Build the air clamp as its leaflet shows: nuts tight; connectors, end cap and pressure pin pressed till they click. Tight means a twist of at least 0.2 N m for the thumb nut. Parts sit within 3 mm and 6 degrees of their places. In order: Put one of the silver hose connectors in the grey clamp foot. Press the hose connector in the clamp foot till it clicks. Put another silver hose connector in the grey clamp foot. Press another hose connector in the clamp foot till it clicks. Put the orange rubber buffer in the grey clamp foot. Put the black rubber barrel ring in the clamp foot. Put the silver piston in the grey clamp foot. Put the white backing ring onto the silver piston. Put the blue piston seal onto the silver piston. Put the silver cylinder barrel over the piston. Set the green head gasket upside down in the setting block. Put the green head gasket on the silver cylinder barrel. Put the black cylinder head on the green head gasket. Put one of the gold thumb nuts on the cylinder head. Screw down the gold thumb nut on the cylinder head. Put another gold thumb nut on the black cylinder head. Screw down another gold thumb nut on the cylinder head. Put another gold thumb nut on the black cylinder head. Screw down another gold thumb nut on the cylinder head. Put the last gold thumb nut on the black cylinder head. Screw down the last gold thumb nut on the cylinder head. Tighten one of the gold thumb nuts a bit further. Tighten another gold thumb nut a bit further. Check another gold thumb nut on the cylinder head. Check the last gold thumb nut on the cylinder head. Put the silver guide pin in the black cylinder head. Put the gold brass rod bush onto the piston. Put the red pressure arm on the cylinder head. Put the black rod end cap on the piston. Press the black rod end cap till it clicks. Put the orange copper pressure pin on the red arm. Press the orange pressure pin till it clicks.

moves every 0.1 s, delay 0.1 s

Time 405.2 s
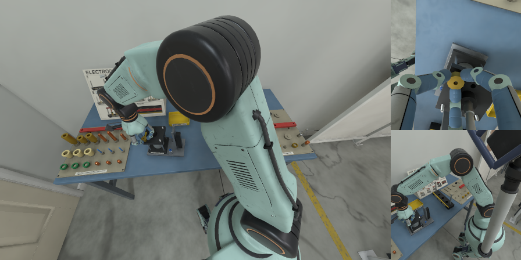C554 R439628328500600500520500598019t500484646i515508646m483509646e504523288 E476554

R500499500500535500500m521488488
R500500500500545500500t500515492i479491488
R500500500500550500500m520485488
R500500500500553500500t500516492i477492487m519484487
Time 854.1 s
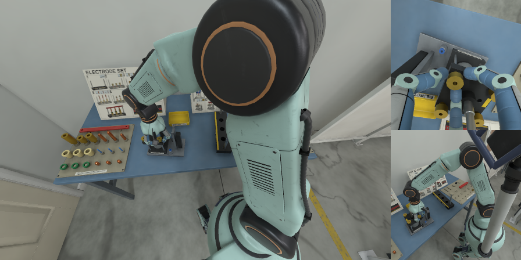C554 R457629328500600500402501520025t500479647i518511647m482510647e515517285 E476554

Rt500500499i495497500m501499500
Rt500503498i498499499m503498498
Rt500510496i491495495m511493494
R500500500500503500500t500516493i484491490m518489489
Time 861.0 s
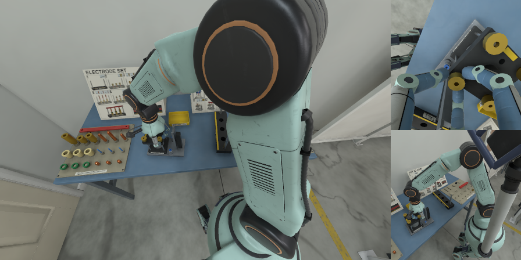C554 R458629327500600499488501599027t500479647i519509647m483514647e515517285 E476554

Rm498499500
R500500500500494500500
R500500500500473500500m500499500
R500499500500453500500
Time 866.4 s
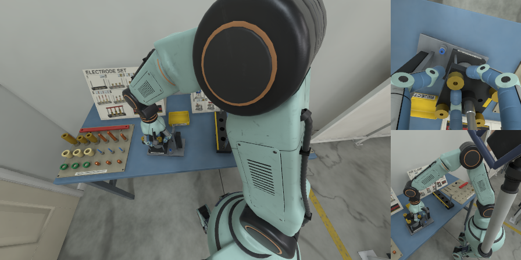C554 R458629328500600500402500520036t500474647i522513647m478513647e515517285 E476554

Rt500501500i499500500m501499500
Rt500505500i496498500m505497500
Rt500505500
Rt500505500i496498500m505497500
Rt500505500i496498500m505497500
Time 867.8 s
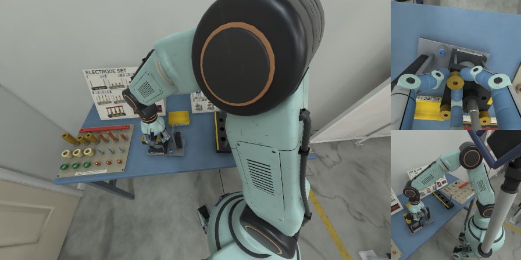C554 R457629328501600499407501536018t500482647i516506646m487510646e515517285 E476554

R498500501500511501500t500528483i467489477m529476475
Ri467491477m528475475
R498500501500501500500m527474475
Ri466492477m526473475
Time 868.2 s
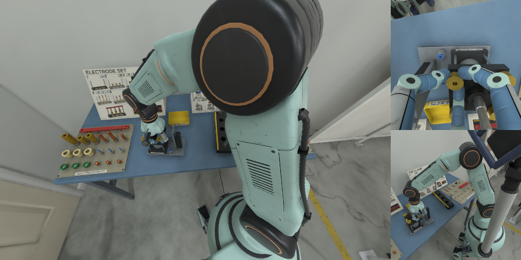C554 R457629328500600499416500555017t500482646i516503645m489512646e515517286 E476554

hold
R498499501500508501500i466494478m526472476
R499499501500519501500
R499499501500526500500i465494478m526471475
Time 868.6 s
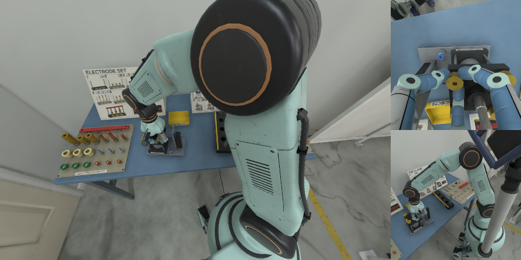C554 R457629328500600499419501559017t500482646i516503645m488512646e515517286 E476554

R499499501500528500500
R500500501500521500500i466494478m526470474
R500500501
Ri470488478m525470474
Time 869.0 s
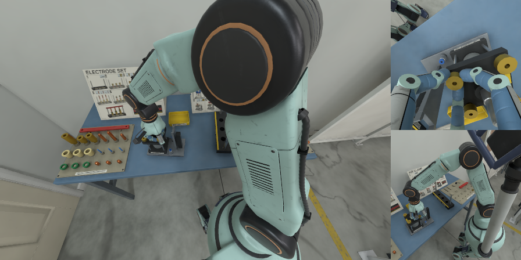C554 R457629328500600499444501583017t500482646i512509645m488511646e515517286 E476554

hold
R500500501500501500500i472485479
R500500500500509500500
R500499500501520500500
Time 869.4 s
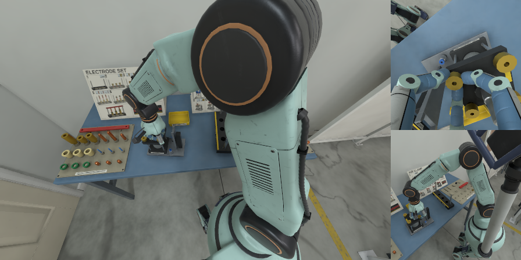C554 R457629328500600499446501584017t500482646i511510645m487510646e515517286 E476554

R500499500500526500500i473486480m526470474
R500499500500528500500
R500499500500521500500
Ri474486481m525470474
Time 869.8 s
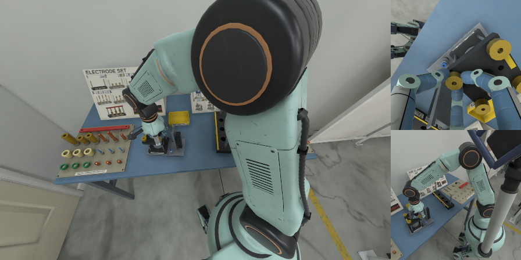C554 R457629328501600499477501597017t500482646i511510645m487510646e515517286 E476554

hold
hold
R500500499t500521489i481490488m523479482
R500500498500497500500t500506497i494497497m506493496
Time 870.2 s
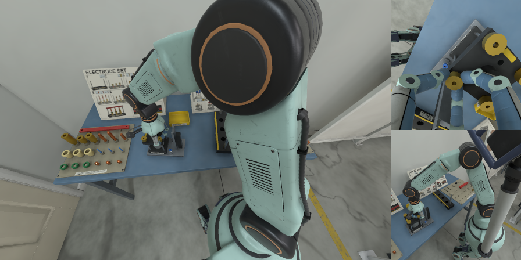C554 R457629328500600499484501599017t500482646i512509645m487510646e515517286 E476554

R500499498500479501500t500499500i501501500m499500500
R500499498500458501500t500496500i502501500m497501500
R501500499500448500500t500495500i505501500m495502500
R500500499500447500500t500493500i508501500m493503499
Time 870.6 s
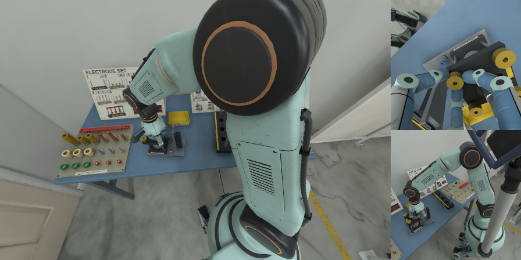C554 R458629328500600499437500577025t500478647i515512646m483512647e515517285 E476554

R500500500500447500500t500496500i509501501m493502499
R500500500500450500500t500499500i506501501m496501500
R500501500500468500500i502500501
Rm500499500
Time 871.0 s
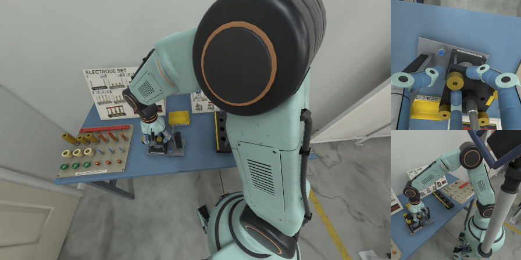C554 R457629327500600499403500524036t500474647i522513646m477514646e515517285 E476554

R500500500
hold
Rt500505500i495497500m504498500
hold
Rt500505500i495497500m504498500
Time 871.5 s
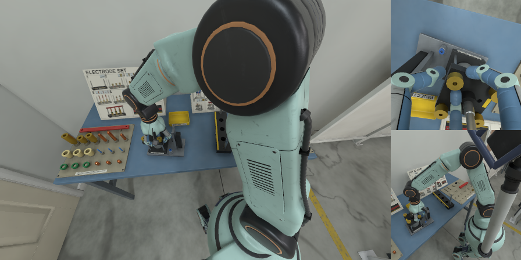C554 R457629327500600499402500520033t500476647i521512647m478513646e515517285 E476554

Rt500505500i495497500m504498500
Rt500505500i495497500m504498500
Rt500500499i495497500m504498500
R500500500t500505498i493496497m505497498
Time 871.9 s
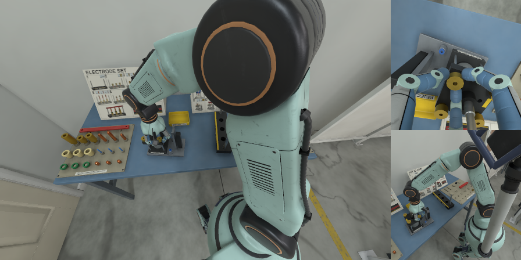C554 R458629327500600499402500520022t500481647i515509648m483510647e515517285 E476554

Rt500516492i481489488m518489490
R500500500500501500500t500526486i471483477m528483479
R500500501500507500500t500528483i468481473m531481475
R499499501500515500500t500525486i472483478m528482479
R499499501500524500500t500521489i477486483m522484485
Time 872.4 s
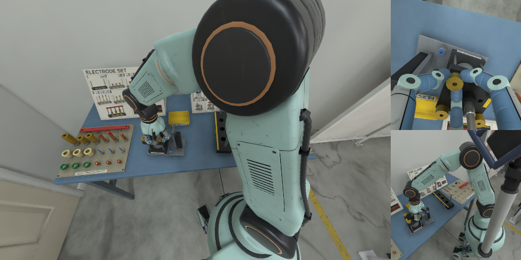C554 R457629327500600499404501528017t500483646i513508646m486511645e515517285 E476554

R499499502500527500500t500520490i477488485m519484487
R498499501500518500500t500522488i473488482m520481484
R498499501t500525486i468488478m522479482
Rt500528484i465488475m524477479
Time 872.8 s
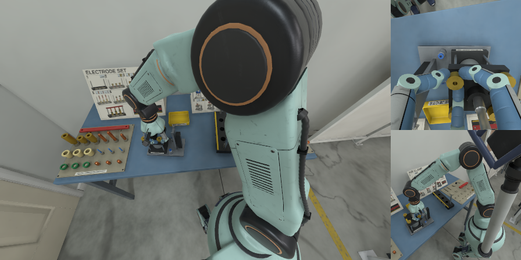C554 R457629328501600499416501555018t500482646i516504646m488511645e515517286 E476554

hold
R498499500501503501500t500527484i465489475m523477479
R498499501501512501500m523476479
R498500501500522500500
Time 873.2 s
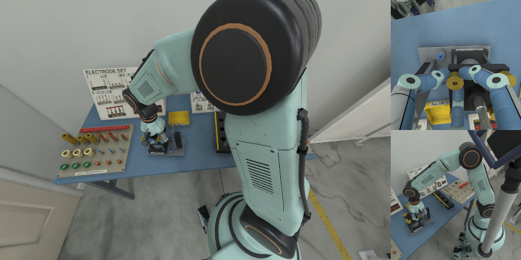C554 R457629328500600499417501556018t500482646i516504646m488511645e515517286 E476554

R498499501500527500500
R499499502500526500500t501528483i465493476m522473478
R500499502500516500500t501528483i466496478m521472478
Rt501527483i466498478m520470478
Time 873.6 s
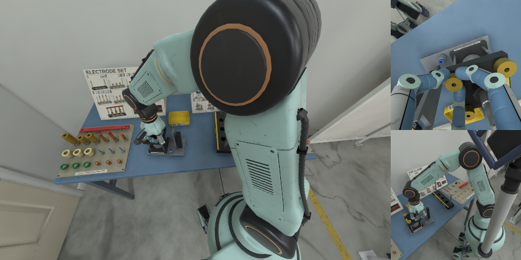C554 R457629328500600499444501583016t500482646i514500645m490514645e515517286 E476554

Rt501527483m519468477
Rt501527484i466499478m519467477
R500498502501503501500
R500498502501513501500t501527484i465501479m518466477
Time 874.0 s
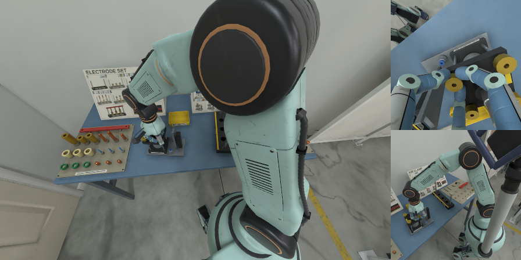C554 R457629328500600499446501584016t500482646i514500645m489514645e515517286 E476554

R501498502500522500500
R501498502500527500500t501527484i465502479m518464476
R502498502500527500500t501528483i466504480m517463476
R505498502500517500500t501528483i469507482m517462475
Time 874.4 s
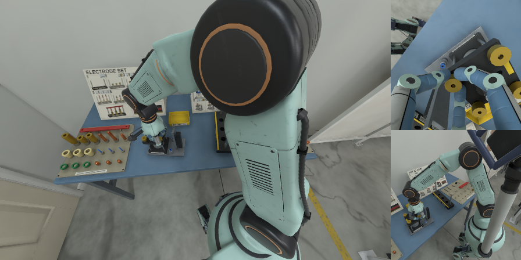C554 R457629328500600500470500596015t500483646i511498644m489514645e515517286 E476554

R505498502500506500500t502527483i469508483
Rt502527483i468508482m516461475
Rt502527483i468509482
Rt501521488i476500486m519471479
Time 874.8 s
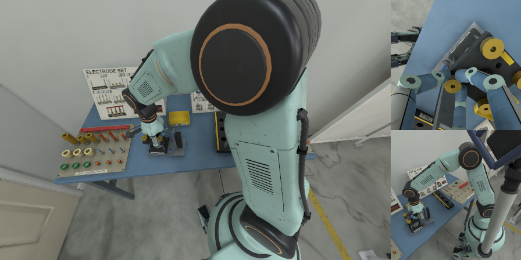C554 R457629328500600499485501599014t500483646i509504644m491515645e515517286 E476554

R506498500t500507497i492499497m506489496
R506498499500497500500t500499500i501498500m499500500
R505499499500478500500t500497500i502499499m496501500
R504500499500458499500t500496500i502501499m494501500
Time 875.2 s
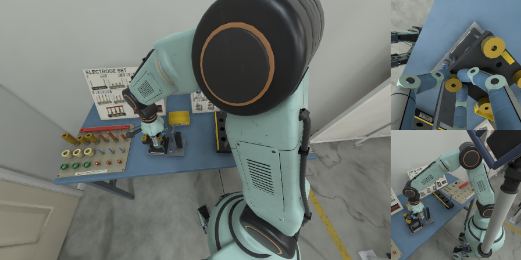C554 R457629328499600499479500598019t500481646i514504646m491517645e516517285 E476554

R502500499500448499500t500493500i508506500m490502501
R501500499500446500500i508507500m491498502
R500500499500446500500t500497500i508507500m493496501
R500500500500449500500i503503501m496496501
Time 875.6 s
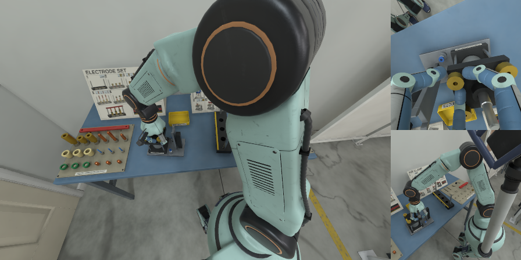C554 R458629327500600500423500564032t500475647i520510646m482517646e515517285 E476554

R500500500500469500500i500501500
R500500500500489500500i498499500
hold
hold
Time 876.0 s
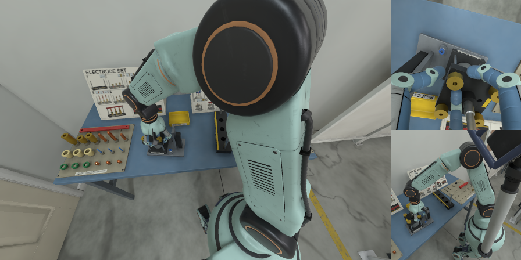C554 R458629327500600500402500520036t500474646i523513646m478513647e515517285 E476554

Rt500505500i497498500m504497500
hold
Rt500505500i497498500m504497500
Rt500505500i496498500m504497500
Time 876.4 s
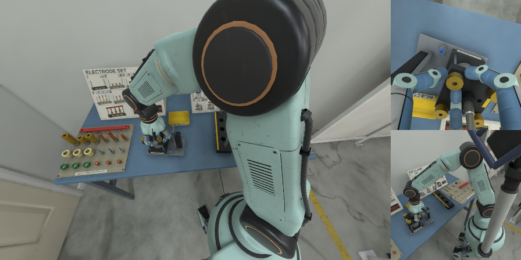C554 R457629327500600500402500520028t500478646i520511646m481511647e515517285 E476554

Rt500505500m504497500
Rt500499500i496498501m501500500
Rt500499499i496498500
Ri496498500m500500499
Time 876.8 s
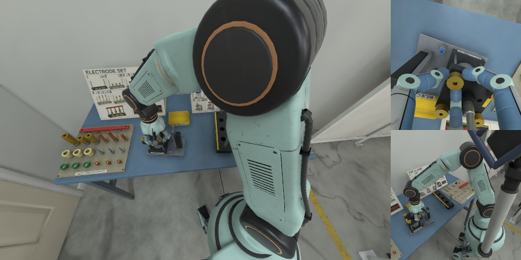C554 R457629327500600500402500520023t500480647i516509647m483510647e515517285 E476554

R500500500500501500500t500501500i499500500m502499499
R499500500500508500500t500510496i488493493m514492493
R498500501500516500500t500517493i480489488m521487488
R498500501500523500500t500514494i483491490m518489490
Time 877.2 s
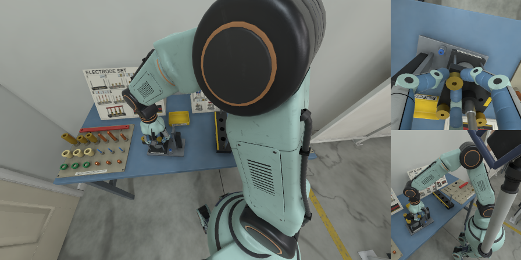C554 R457629327500600500404500528020t500481646i514507646m484510646e515517285 E476554

R499499501500527500500t500517492i480491488m520487488
R499499501500518500500t500520490i477490486m521484486
Rt500522488i473490482m522481483
Rt500525486i470490479m523478480
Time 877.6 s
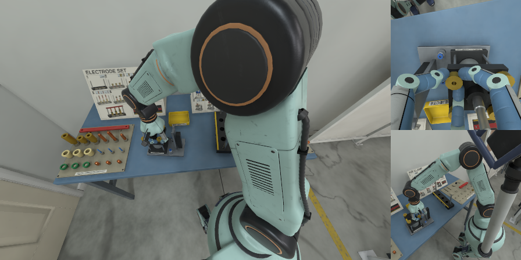C554 R457629328500600499416501555018t500481646i515504646m488512646e515517285 E476554

Rt500527484i467489476m525476477
R499499500500502500500
R499499500500512500500i468489477
R500499501500522501500i468490477m524475477
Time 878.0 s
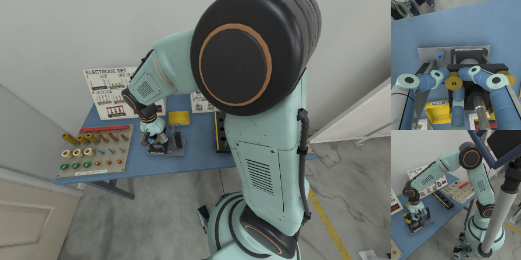C554 R457629328501600499421501561017t500481646i514504645m489512645e514517286 E476554

R500499501500527501500
R500499502500526500500i468493478m522471477
R501498502500516500500
R501498502500506500500t501526484i469497480m520468477
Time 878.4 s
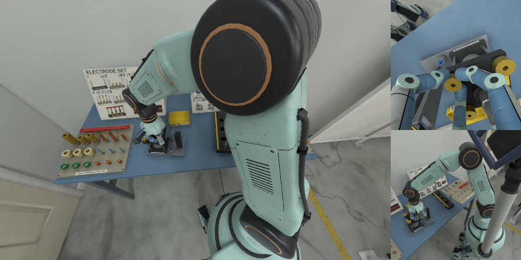C554 R457629328500600499444501583016t500482646i513500644m491514645e515517286 E476554

Rt501526484i469499481m519466477
hold
R502498502501502500500t501526484i468500481m518465476
R502498501501512500500t501526484i468501481m517464475
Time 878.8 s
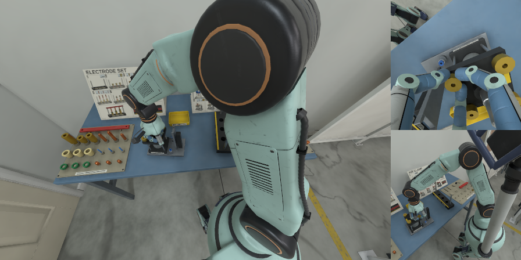C554 R457629328500600499446501584016t500482646i513500644m492514645e515517286 E476554

R502498501500522500500
R503498502500527500500t501527484i468503482m517461475
R505498502500526500500t501526484i470505483m517461474
R505498502500517500500t501526484i471507484
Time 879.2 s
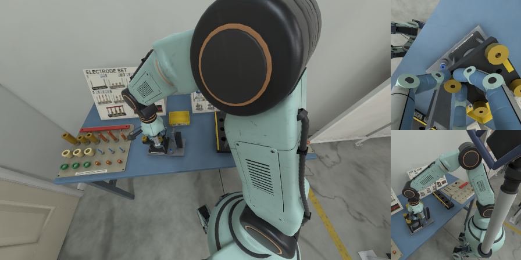C554 R457629328500600500476500597014t500483645i511498643m491516645e515517286 E476554

Rt502525484i470508484
Rt502525485
Rt502525484i469509483
Rt501519489i475506488m518468479
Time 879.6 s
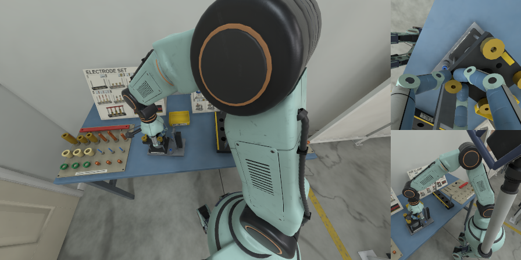C554 R457629328500600499485501599014t500484645i511499643m493516644e515517286 E476554

R505498500t500507497i492500497m507492496
R506499499500496500500t500499500i501497499m499501500
R505499499500478500500t500498500i502498499m496502500
R504500499500457500500t500496499i503498498m494502500
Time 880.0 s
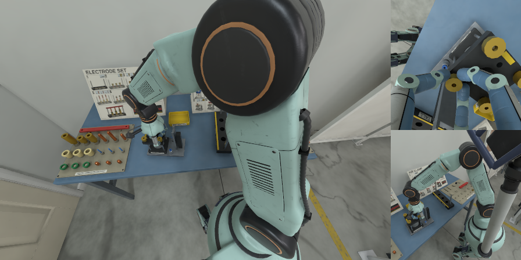C554 R457629328500600500472500596020t500481645i515504645m493518644e515517285 E476554

R503500499500448500500t500493500i508505499m488500501
R502500500500445500500t500492501i508507500m488497502
R501500500500445500500t500497502i507509502m491496502
R500501500500450500500t500500501i502505502m495496501
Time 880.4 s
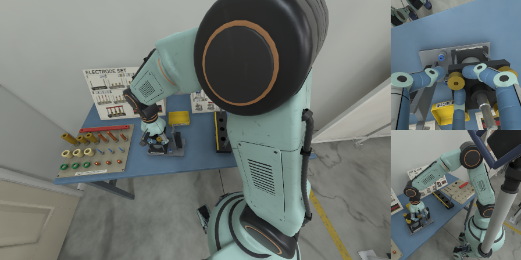C554 R458629328500600499417500555034t500473646i522509645m481516646e515517285 E476554

R500501500500469500500
R500500500500489500500
Ri499500500
hold
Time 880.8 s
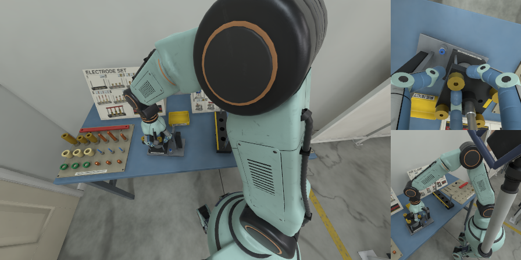C554 R458629327500600499402500520035t500474646i523513646m478513646e515517285 E476554

Rt500505500i496498500m503497500
Ri496498500
R500500501t500505500i496498500m503498500
Rt500505500i496498500m504498500
R500500501500501500500t500505500i496498500m504498500
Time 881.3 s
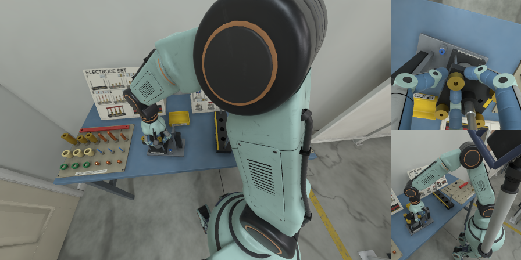C554 R458629328500600499402500520027t500479646i519511647m481511646e515517285 E476554

R500500500500506500500t500502500i496498500m504498500
R499500501500511500500t500499500i499500500m501499500
R498500502500515500500t500511495i487493493m512493494
R498500502500518500500t500522489i475487484m523486485
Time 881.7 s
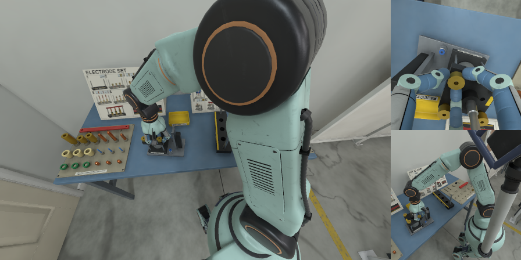C554 R458629328500600499404500528023t500481647i517509647m484510647e515517285 E476554

R499500502500518500500t500526486i471484480m526485482
R499499502500517500500t500527484i469484478m526484480
R499499502501511500500t500528483i468484476m526482479
Ri467485476
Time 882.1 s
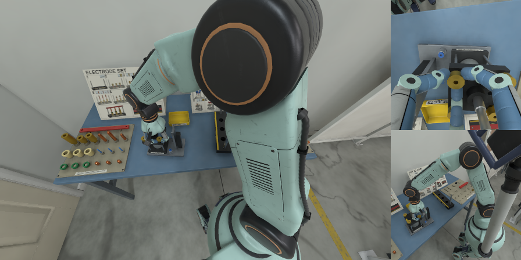C554 R458629328500600499415501552018t500482647i517506646m488509645e515517286 E476554

Ri466486476m524481480
hold
R498499501500501500500
R499499501500508500500m523480480
R499499502500515500500
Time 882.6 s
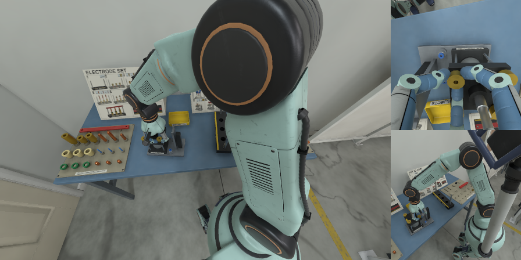C554 R458629328501600499417501556018t500482646i517506646m489509645e515517286 E476554

R500499502500518500500i465487476m522479480
R500499502501519501500
R500499501501519501500i463491476m519477481
R500499501500518500500
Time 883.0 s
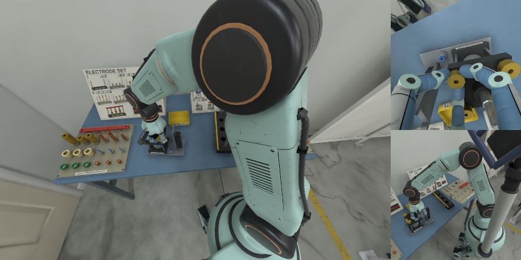C554 R458629329500600499435501576018t500483646i520503646m492511644e515517286 E476554

R500499502500512500500t501527483i461493475m517474481
Rt501527483i461495475m516473481
Rt501527484i460496476m514472482
Rt501527484i459497475m514471482
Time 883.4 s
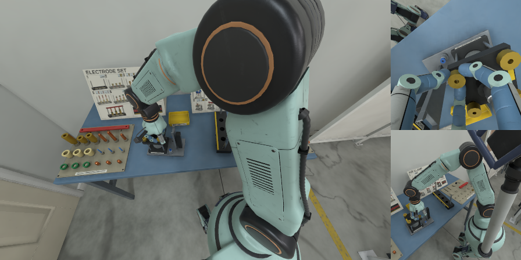C554 R458629329500600499446501584018t500483646i520502646m492511644e515517286 E476554

R499499501t501521488i466495481m513478486
R498499499t500507497i489498496m505493497
R498499497t500499500i501500500m499500500
Rt500497500i503502500m498501500
R499499498t500496499i505503500m497501499
R499495499t500492499i506508500m490502500
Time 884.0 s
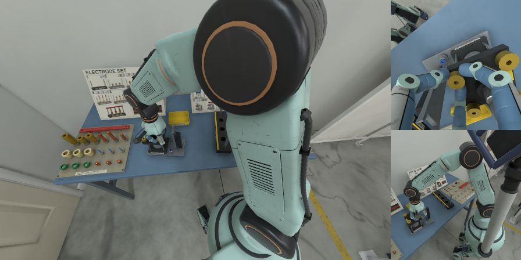C554 R458629328500600499446501584024t500480646i522502646m489515645e515517285 E476554

R499490500t500493500i502509501m488502501
R500483500t500496501m488499502
R500478500i499504501m494498501
R500474500i499502500
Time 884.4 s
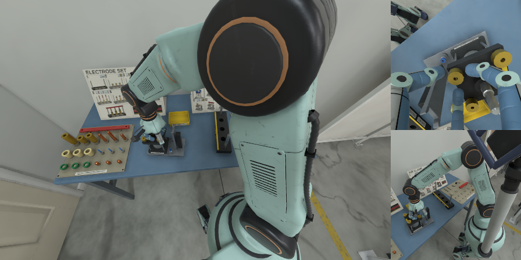C554 R458623328500600499446500584038t500473646i524511646m477515646e518515283 E476554

R499472500i499502500m500499500
R497477500500503500500
R494483500500507500500
R490491501500512499500
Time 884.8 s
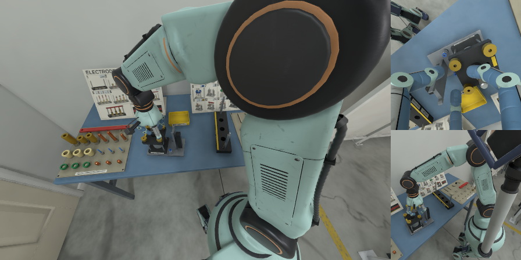C554 R457613328500600500448500585038t500473647i523513647m476514646e520513281 E476554

R487497501500515499500
R486500501500517500500
R487500501500517500500
R488500501500517500500
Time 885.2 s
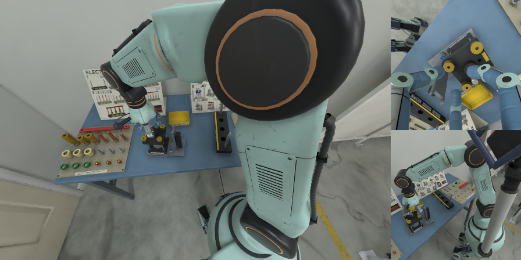C554 R452611328500600500467500595038t500473647i523513647m476514646e518515282 E476554

R488500501500516501500
R487500501500516501500
R486500501500517500500
R485500501500517500500
